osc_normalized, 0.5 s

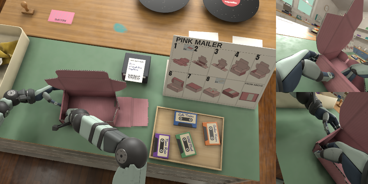R 514 23 33, -35 25 -90, 92 26 -28, 33, tips 32 44 100, 22 90 104, 3 90 105, -9 92 101. L 623 63 54, -41 -87 -29, -91 40 7, 65, tips 17 -10 106, 16 -88 105, 4 -88 108, -11 -90 102. Base. Camera 225 -263 1100, 38 0 -92, 1 -100 1

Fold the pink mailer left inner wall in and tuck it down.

[0.000, 0.003, 0.000, 0.000, 0.000, 0.000, 0.57, 0.000, 0.000, 0.000, 0.000, 0.000, 0.000, 0.000, 0.000, 0.000, -0.008, -0.057, 0.013, -0.063, 0.137, -0.004, 0.038, -0.056, 0.434, -0.58, 0.000, 0.000, 0.000, 0.000, 0.000, 0.000, 0.000, 0.000, 0.000, 0.000, 0.000, 0.000, 0.000, 0.000, 0.000]
